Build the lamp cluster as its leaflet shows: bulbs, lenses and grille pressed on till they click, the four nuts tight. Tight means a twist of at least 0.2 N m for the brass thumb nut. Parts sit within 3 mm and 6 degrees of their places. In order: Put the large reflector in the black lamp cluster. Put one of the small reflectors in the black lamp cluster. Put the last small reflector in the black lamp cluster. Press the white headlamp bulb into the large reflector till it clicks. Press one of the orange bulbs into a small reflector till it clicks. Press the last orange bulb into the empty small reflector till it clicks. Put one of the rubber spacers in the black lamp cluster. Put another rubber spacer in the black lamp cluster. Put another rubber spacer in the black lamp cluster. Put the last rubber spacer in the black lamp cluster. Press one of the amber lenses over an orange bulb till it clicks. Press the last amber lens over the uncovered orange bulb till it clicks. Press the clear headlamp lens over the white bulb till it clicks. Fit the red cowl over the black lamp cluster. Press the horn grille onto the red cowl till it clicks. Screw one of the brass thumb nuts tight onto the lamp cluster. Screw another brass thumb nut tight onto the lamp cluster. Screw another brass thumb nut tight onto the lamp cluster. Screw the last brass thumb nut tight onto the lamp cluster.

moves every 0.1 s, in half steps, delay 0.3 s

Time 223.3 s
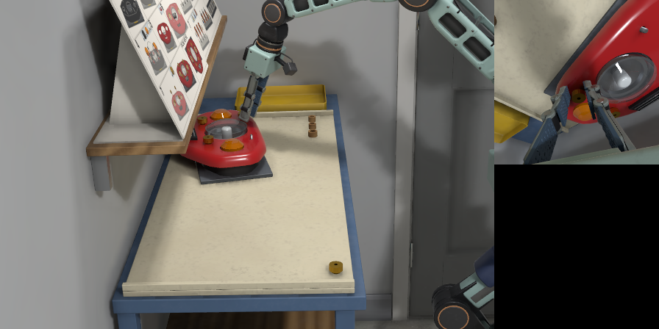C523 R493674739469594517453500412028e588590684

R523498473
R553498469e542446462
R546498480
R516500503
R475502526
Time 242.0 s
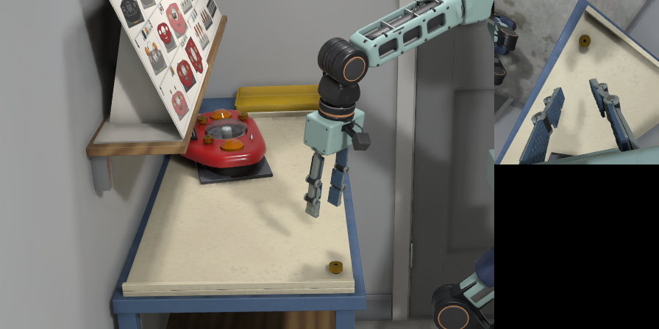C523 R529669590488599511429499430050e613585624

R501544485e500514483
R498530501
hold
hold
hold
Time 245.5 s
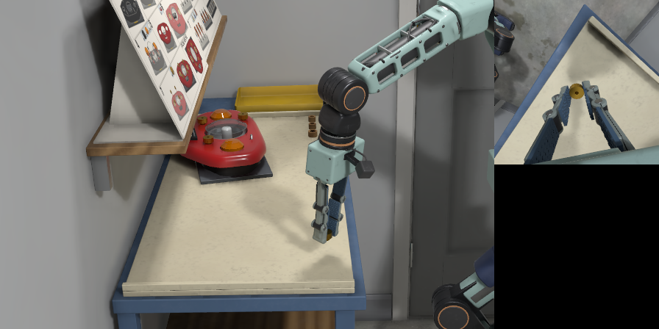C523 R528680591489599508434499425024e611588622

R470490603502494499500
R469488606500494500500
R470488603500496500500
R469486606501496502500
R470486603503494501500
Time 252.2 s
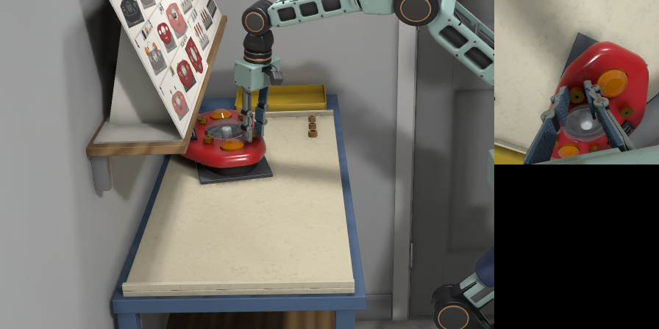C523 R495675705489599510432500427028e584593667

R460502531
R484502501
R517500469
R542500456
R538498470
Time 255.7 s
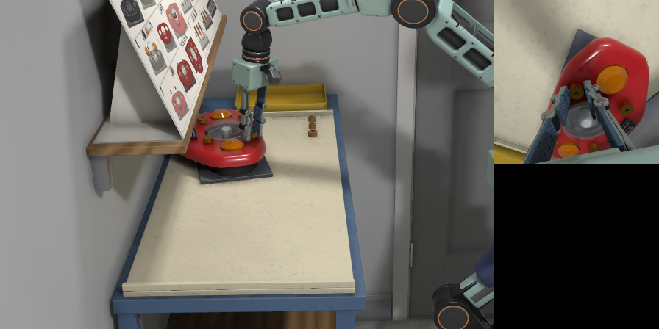C523 R494675706489599510432500427028e583594668

R518500485
R510500503
R483500531
R458500544
R460502533
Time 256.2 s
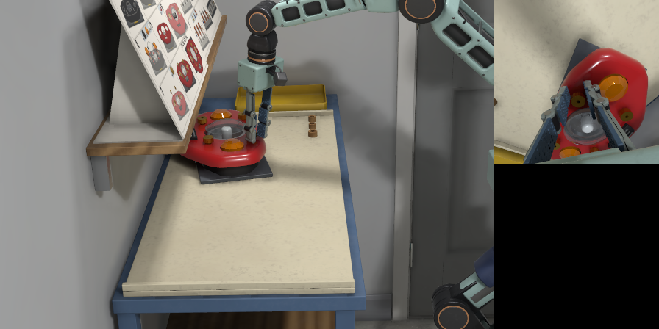C523 R498675703489599510432500427028e586591665

R482502502
R517498469
R543498453
R540498467
R516498499
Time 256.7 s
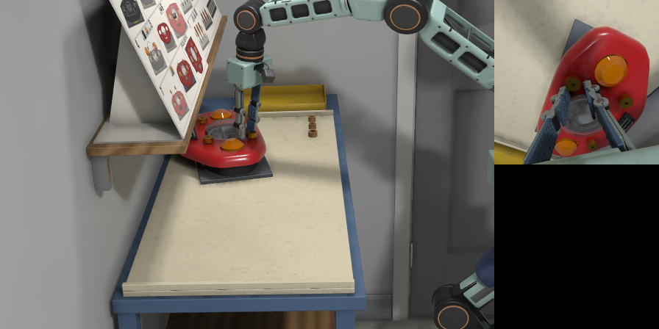C523 R491675708489599510432500427029e580598670

R483502531
R460502543
R462502530
R482500502
R515498469
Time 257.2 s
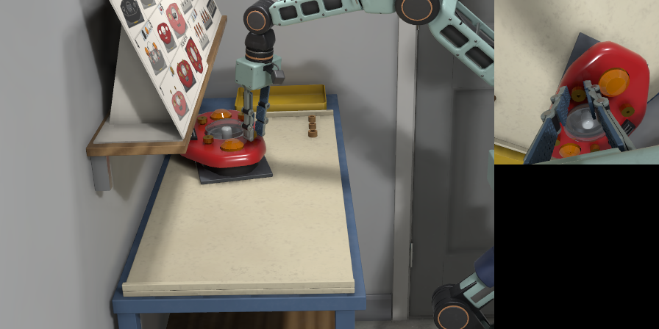C523 R495674707489599510432499427028e584593667

R542500456
R538498470
R520498495
R483500529
R458502544
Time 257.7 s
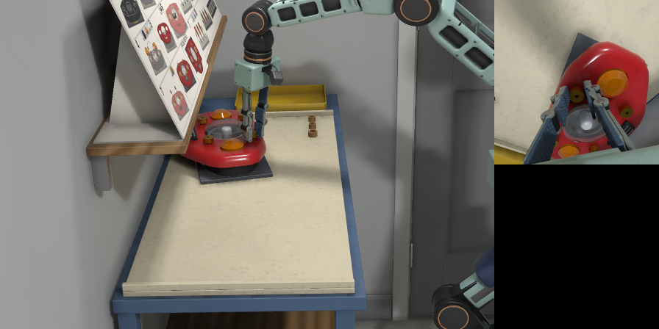C523 R497675704489599510432500427028e584593667

R462504530
R484502501
R517498469
R541498454e539456459
R538498470e534464469
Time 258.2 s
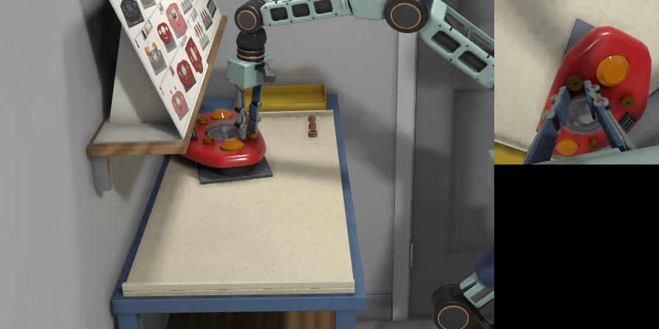C523 R491675710489599510432500427028e580597671

R518500496
R485500531
R458500544
R460502531
R482502502
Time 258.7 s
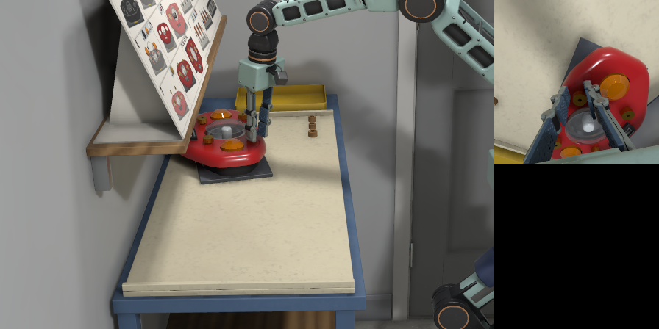C523 R497674704489599510432499427028e586591665

R517498469
R544498455
R540498467
R520498495
R483502531
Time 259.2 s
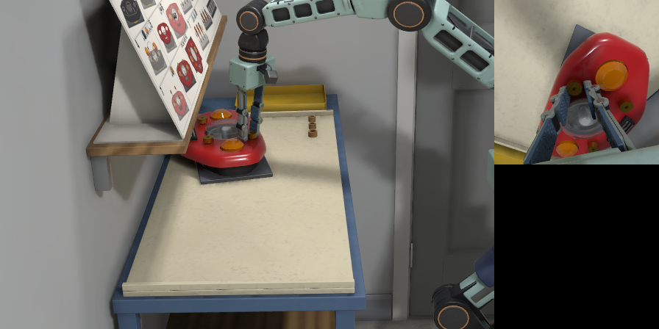C523 R494675706489599510432500427028e581596668

R458502544
R460502533
R480502505
R507498485
R523500481
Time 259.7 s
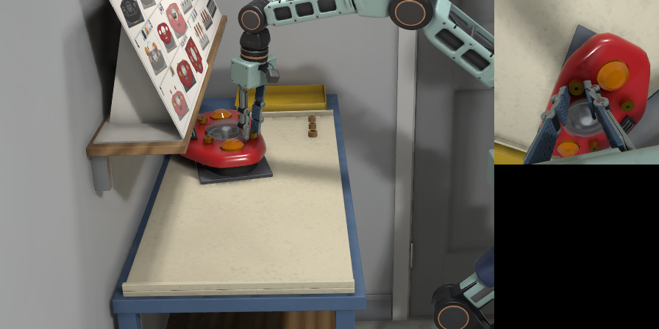C523 R493674708489599510432500427028e582595669

R520500485
hold
hold
R500500500500500500489
hold
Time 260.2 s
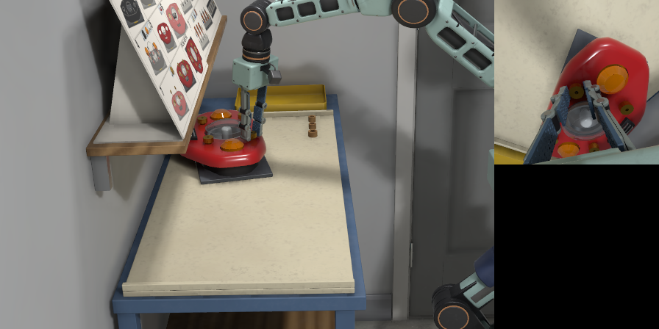C523 R495675706489599510432499427028e583594668

hold
hold
hold
hold
R500498500500504500490
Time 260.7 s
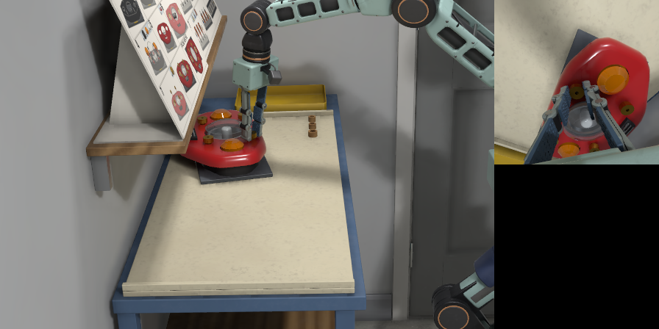C523 R495675706489599510432500427024e583594668

R498498501500516500500
R498498501500532500500
R499498498500540500500
R499498498500540500500
R499498498500540500500
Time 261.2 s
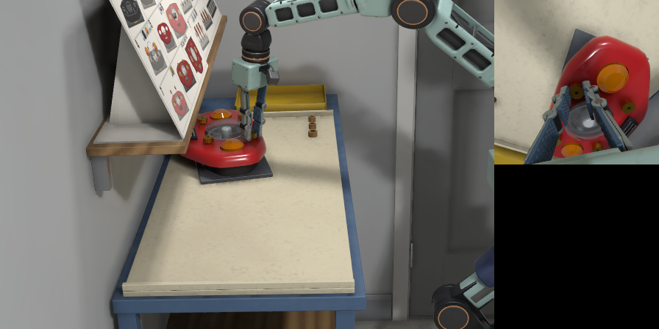C523 R494675706490599510426500433024e582594667

R499498498500538500500
R499498498501526502500
hold
hold
R499500498498518501500
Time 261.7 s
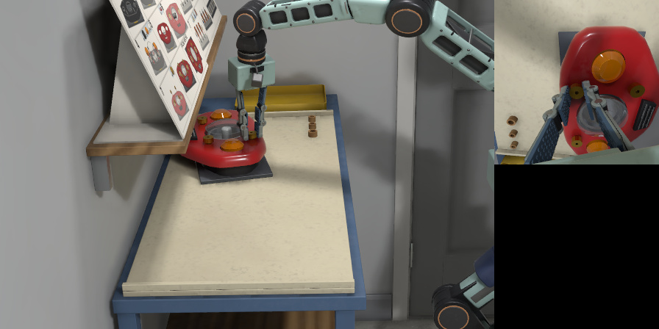C523 R494675706494599513408500461024e579598665

R499500498498532501500
R497500499500524500500
hold
R500500500500504500500
hold
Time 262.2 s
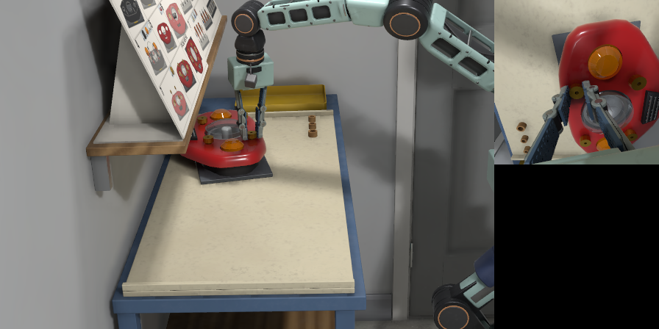C523 R494675706496599513403499475024e578599665

R500500500500506500500
R497500499500520500500
R497500499500532500500
R497500499500524500500
hold
hold
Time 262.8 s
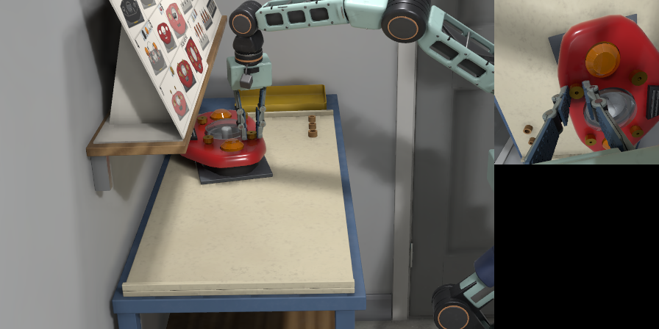C523 R494675706498599514401500485024e577601664

R500500500499518503500
R498500501499532503500
R497500499500524500500
hold
R499500498500502500500
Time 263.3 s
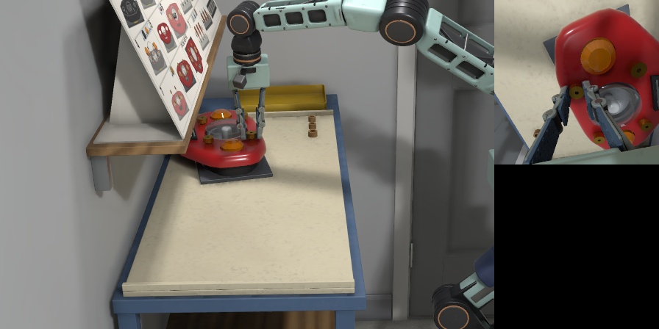C523 R494675706499599514400499500024e576602664

hold
hold
R498500501500516500500
R498500501500530500500
R498500501500524500500
hold
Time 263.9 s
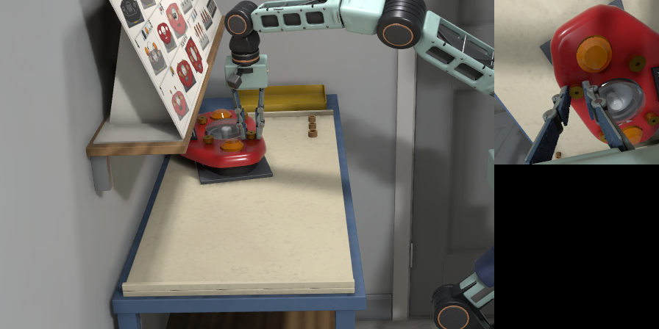C523 R494675706501599514400500507024e575604665

hold
R500500500501502502514
R500500500501502502506
hold
hold
